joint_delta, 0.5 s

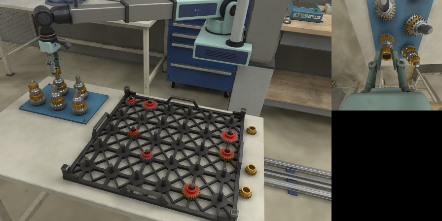R joints -42 92 209 209 0 -92 42, 706 581 152, 0 0 -100, 0 100 0, 28. Torso joints 655. Base. Camera -51 1482 736, 20 -77 -60, -96 -28 4

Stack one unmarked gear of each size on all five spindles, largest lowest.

R500481500500500520500488 B500500500
